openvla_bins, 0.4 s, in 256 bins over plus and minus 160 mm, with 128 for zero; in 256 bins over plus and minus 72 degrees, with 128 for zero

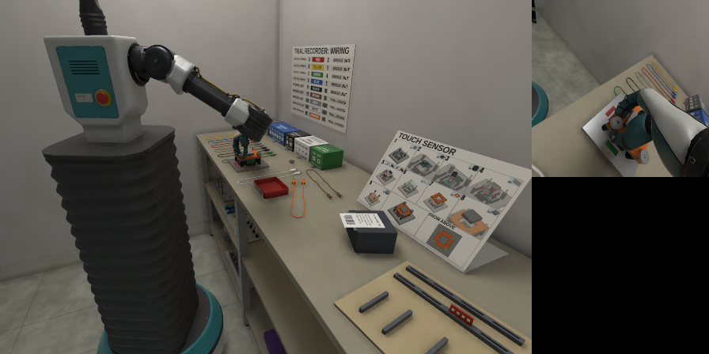R -118 -113 1359, 0 91 41, -65 -31 69, 32, tips 15 23 124, 24 70 126, 6 70 125, -10 41 66, -22 39 60. Base. Camera 534, -1 -91 -41

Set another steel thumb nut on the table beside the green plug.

128 128 126 128 139 133 85 128 128 128 128 128 128 128 128 128 128 128 128 128 128 128 128 128 128
